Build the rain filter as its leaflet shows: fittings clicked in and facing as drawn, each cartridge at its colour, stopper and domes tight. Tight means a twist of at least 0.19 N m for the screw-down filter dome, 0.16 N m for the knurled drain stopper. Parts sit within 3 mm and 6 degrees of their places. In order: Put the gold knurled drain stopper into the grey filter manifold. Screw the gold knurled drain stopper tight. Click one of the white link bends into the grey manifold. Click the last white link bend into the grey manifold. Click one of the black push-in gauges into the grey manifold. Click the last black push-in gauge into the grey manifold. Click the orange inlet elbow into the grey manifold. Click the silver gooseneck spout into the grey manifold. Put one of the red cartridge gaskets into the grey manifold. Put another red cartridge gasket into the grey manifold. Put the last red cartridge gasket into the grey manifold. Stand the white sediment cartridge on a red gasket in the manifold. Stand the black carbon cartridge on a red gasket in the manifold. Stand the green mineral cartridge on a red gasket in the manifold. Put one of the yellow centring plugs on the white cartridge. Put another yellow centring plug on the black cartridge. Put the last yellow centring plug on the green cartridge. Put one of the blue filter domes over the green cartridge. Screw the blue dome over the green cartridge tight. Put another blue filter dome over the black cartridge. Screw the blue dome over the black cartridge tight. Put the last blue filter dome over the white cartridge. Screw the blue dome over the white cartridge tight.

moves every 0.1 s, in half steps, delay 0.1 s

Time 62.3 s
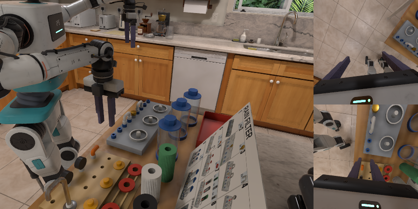C528 R459607402500600501594500465034e416541343 L464564551500600500536500407128e403509594

R461520407498498501500
R460520408
R461520412
R465520420e425468493
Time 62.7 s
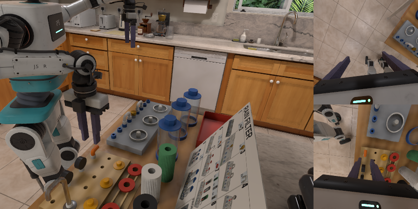C528 R451611381500600501594501466034e395532336 L464564551500600500536500407128e403509594

R474518440500498500500
R487516464
R494512484
R498504494
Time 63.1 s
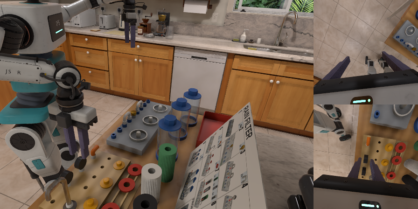C528 R446615370499600501594501467034e382526336 L464564551500600500536500407128e403509594

hold
hold
R501522502
R500542503
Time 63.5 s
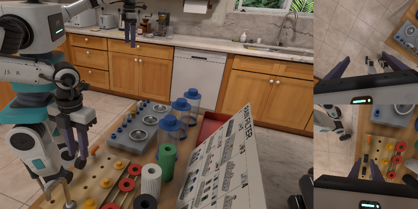C528 R446615370500600501594500467034e382526336 L464564551500600500536500407128e404509594

R498550501
R500544500
R500526500
hold
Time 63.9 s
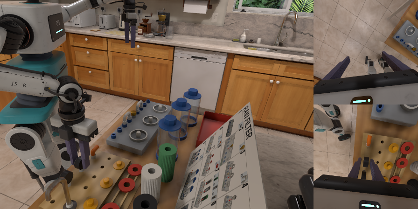C528 R446625370499600501594501467034e386528335 L464564551500600500536500407128e404509594

hold
hold
R502500499500500500466
hold
R500500500
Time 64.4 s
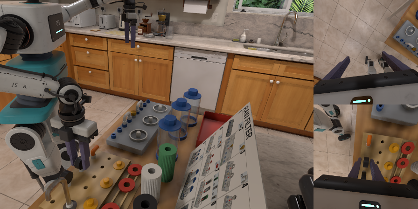C528 R446626370499600501594501467034e386528336 L464564551500600500536500407128e404509594

hold
hold
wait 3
R501474502
R504448507
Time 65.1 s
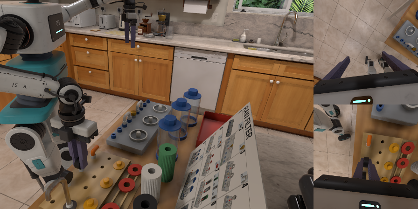C528 R446626370499600501594501467017e386528336 L464564551500600500536500407128e404509594

R509436529
R522434553
R532440573500502500500
R535446586
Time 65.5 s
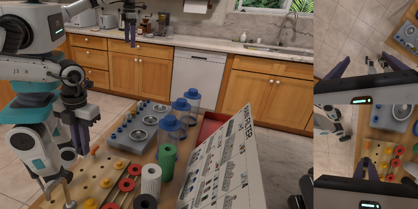C528 R449611378500600500594500467017e391530336 L464564551500600500536500407128e404509594

R537454592
R540460595
R541466599e613534542
R541470599500502500500
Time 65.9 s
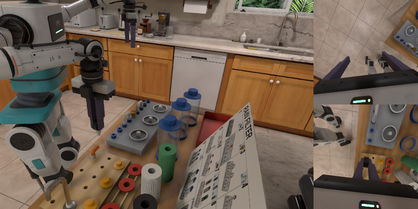C528 R456602396500600500594500466017e407537339 L464564551500600500536500407128e404509594

R543472598
R541474599
R543478601
R543482601
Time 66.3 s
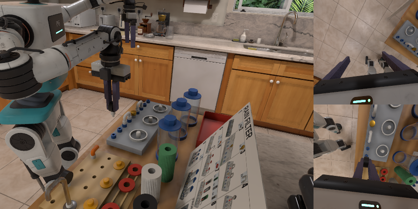C528 R466596417499600500594501465017e431542353 L464564551500600500536500407128e404509594

R541486602
R541488602502502499500e565482587
R541492602e557472591
R544496602
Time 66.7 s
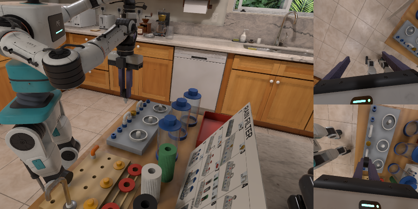C528 R476592442499600500593501464017e451540377 L464564551500600500536500407128e404509594

R544504602
R543512601
R543526598502502499500
R540542592
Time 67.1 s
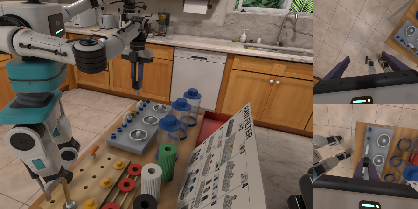C528 R484593462499600500593501464017e457540394 L464564551500600500536500407128e404509594

R532562576
R524576556
R516576531
R508562512e495524507
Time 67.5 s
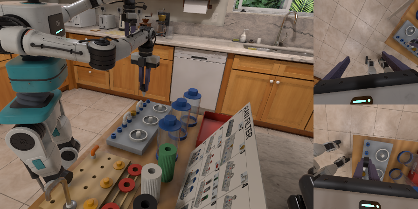C528 R491605479498600500593501463017e459545412 L464564551500600500536500407128e404509594

R504536502
R502512499
hold
hold
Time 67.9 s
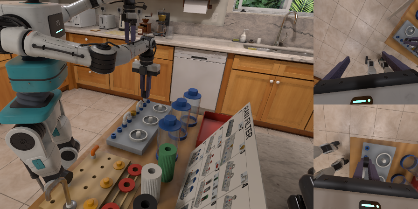C528 R492614480499600500593501463017e459548413 L464564551500600500536500407128e404509594

R500508497
R499514498
R499516498
R499512498
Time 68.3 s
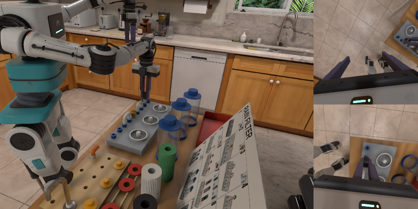C528 R492615480499600500593501463017e458549413 L464564551500600500536500407128e404509594

R499508498
R500502500
hold
hold
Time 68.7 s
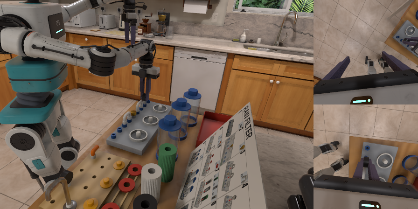C528 R492617480499600500593501463017e458550413 L464564551500600500536500407128e403509594

R500508500
R500516500
R500518500
R502518499
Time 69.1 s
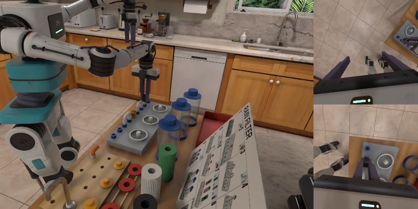C528 R492619480500600500593501463017e458550413 L464564551500600500536500407128e404509594

R502520499
hold
hold
R502508499
R502500499
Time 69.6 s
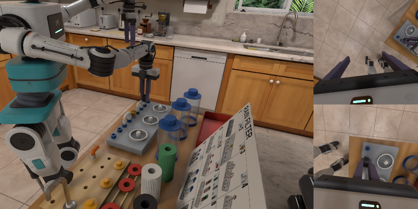C528 R492619480499600500593501463017e458551413 L464564550501600500536500407128e404509594

R502498499
hold
hold
hold
R502500499500500500519
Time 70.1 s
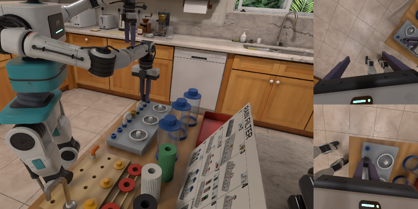C528 R492619480499600500593501463017e458551413 L464564551500600500536500407128e403509594

hold
R502502499
hold
hold
hold
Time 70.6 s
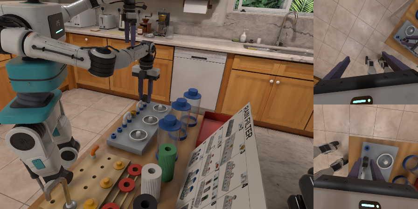C528 R492619480499600500593501463036e458551413 L464564551500600500536500407128e404509594

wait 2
R500474500
R499448498
R494442487
R487452469
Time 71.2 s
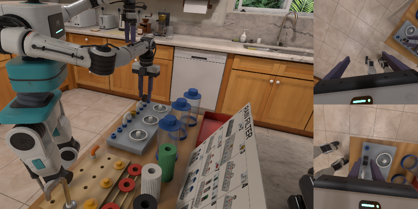C528 R492612480500600501593501463036e459547411 L464564551500600500536500407128e404509594

R479460442e498482433
R466470418e491486410
R463482405498498501500e483494404
R459490401e473496399
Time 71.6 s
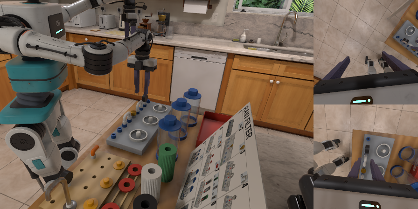C528 R487604468500600501593500463036e458545399 L464564551500600500536500407128e404509594

R457498399
R459502398
R459504398
R457506399
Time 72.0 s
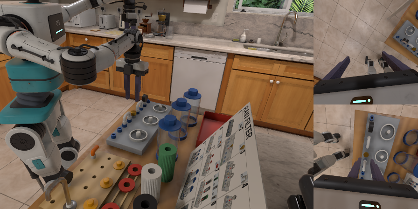C528 R478603447500600501593500464036e450544377 L464564551500600500536500407128e403509594

R457508399
R457510399498498501500
R459510401
R459510401
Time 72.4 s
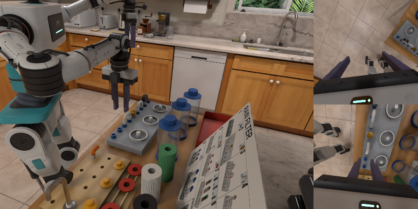C528 R469604425500600500594500465036e436544357 L464564551500600500536500407128e404509594

R460510399
R459512401
R459512401
R460514399
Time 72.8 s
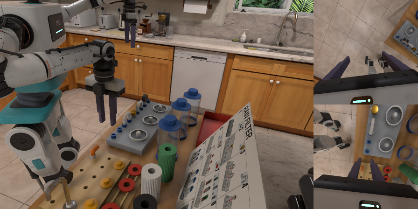C528 R460607403500600500594500465036e415540343 L464564551500600500536500407128e404509594

R459514401
R459514401500498500500
R460514402
R462514401e412472497
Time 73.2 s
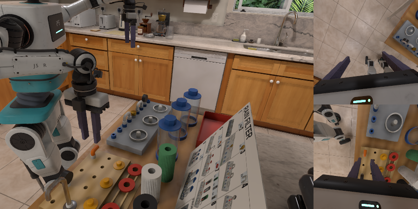C528 R450610378500600501594500466036e386529335 L464564551500600500536500407128e404509594

R461514404
R464514412
R471516433498498501500
R485514458
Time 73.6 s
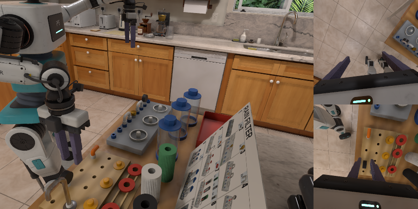C528 R442613358500600501594500466036e372524336 L464564551500600500536500407128e403509594

R493508480
hold
hold
hold
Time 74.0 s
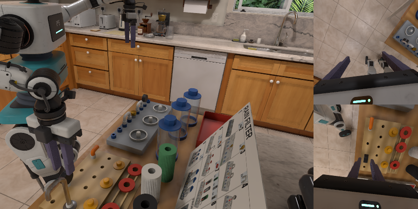C528 R440615355500600500594500467036e371524337 L464564551500600500536500407128e404509594

R501522502
R501544502
R500550500
R500544500
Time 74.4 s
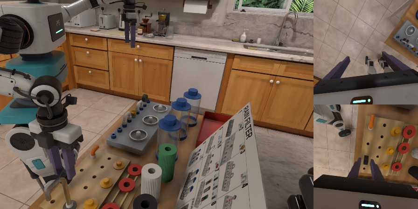C528 R440621355499600500594501467036e373524336 L464564551500600500536500407128e404509594

R500526500
hold
R500500500
R500500500
R500500500500500500464
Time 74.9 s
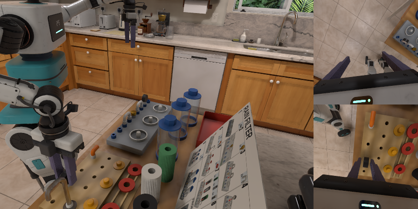C528 R440626355500600500594500467036e376525336 L464564551500600500536500407128e404509594

hold
hold
hold
hold
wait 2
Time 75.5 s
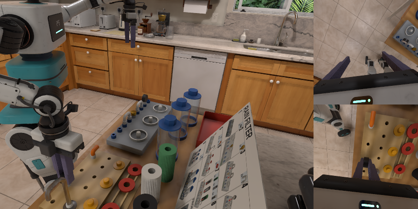C528 R440626355500600500594500467017e376525336 L464564551500600500536500407128e404509594

hold
R501476502
R501452504
R509442519
R517446538e506512498
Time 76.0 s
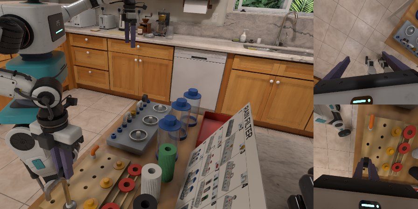C528 R441619356500600500594500467017e374524336 L464564551500600500536500407128e404509594

R527456561501502502500
R534468579
R536480590
R539490593500502500500
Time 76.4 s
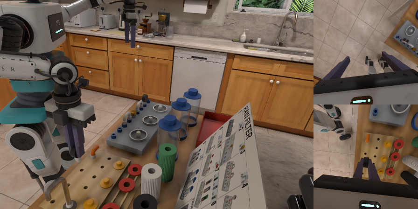C528 R447610370499600500594501466017e380527335 L464564551500600500536500407128e404509594

R539496593
R539500593
R540502595
R540506595
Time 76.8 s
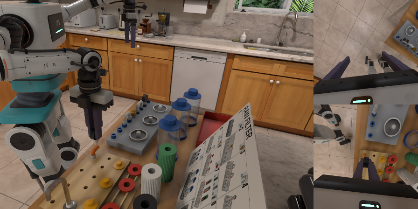C528 R455609390499600500594501465017e400534337 L464564551500600500536500407128e404509594

R542508594502502499500
R539508593
R538510589e584526554
R534510582500502500500e575520556
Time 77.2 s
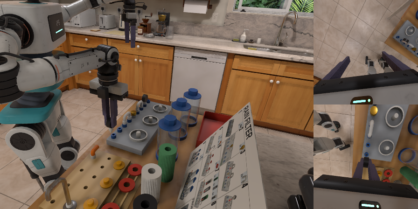C528 R464611411499600500593501464017e421543346 L464564551500600500536500407128e404509594

R524512558e551512540
R515514535e528512526
R506508516e510508512
R501502504502500499500e501500502
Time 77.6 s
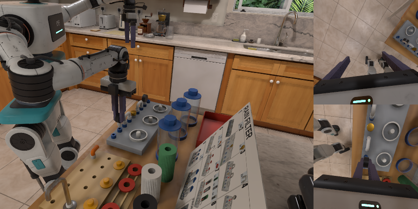C528 R469614422499600500593501463017e433546356 L464564551500600500536500407128e404509594

hold
hold
R500506500
R499514498
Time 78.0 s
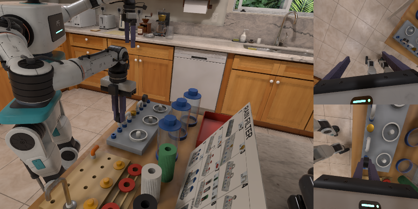C528 R469614422500600500593500463017e434546356 L464564551500600500536500407128e404509594

R499516498
R500512500
hold
hold
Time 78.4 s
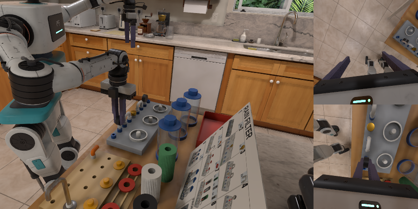C528 R469617422500600501593501463017e433547356 L464564551500600500536500407128e404509594

R500500500
hold
R500502500
R500508500
R500514500
R500518500
R500518500
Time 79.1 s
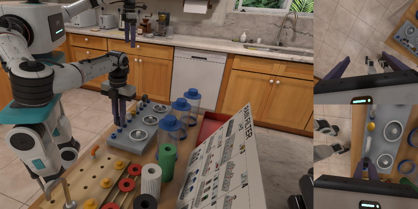C528 R469618422500600500593501463017e433548356 L464564551500600500536500407128e404509594

R500518500
hold
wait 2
R500508500
R500498500
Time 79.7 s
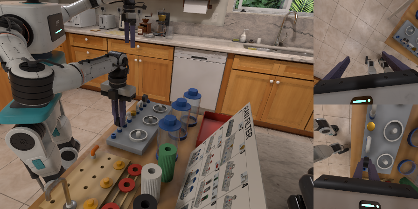C528 R469619422500600500593500463017e433548356 L464564551501600500536500407128e403509594

R500496500
hold
hold
hold
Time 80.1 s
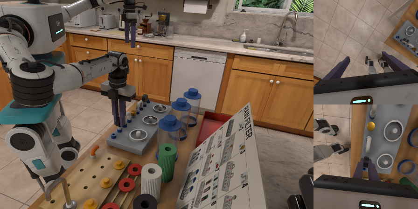C528 R469619422500600500593500463017e433548356 L464564551500600500536500407128e404509594

R500498500501500502519
R500500500
hold
hold
hold
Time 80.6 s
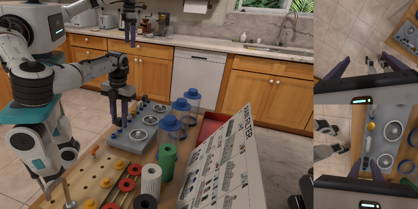C528 R469619422500600500593500463036e433548356 L464564551500600500536500407128e404509594

hold
hold
R500476500
R500450500
R496438493500498500500
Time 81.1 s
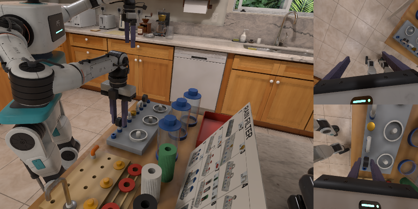C528 R469617422499600501593501463036e433548356 L464564551500600500536500407128e404509594

R490442482
R481458463
R474480446498498501500
R467504428
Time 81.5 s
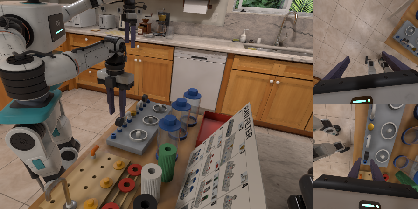C528 R467605418500600501593500464036e430543352 L464564551500600500536500407128e404509594

R460522418500498500500
R459534416
R460540418500498500500
R463542421
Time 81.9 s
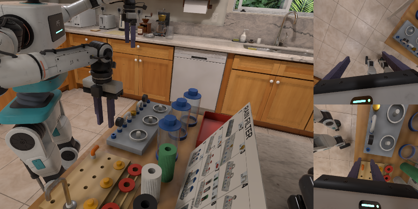C528 R459608401500600501594500465036e412539341 L464564551500600500536500407128e404509594

R467542428498498501500
R477536449
R485528471500498500500
R494514487
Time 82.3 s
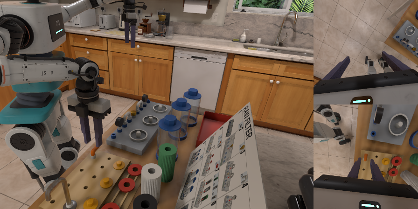C528 R452617386499600500594501467036e398534337 L464564551500600500536500407128e403509594

hold
hold
R500500500
R500502500
R501516502
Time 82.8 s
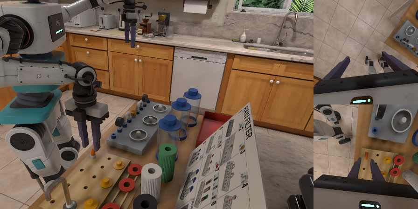C528 R451619385500600501594500467036e396534336 L464564551500600500536500407128e404509594

R502530506
R501534504
R500532503
R500518500
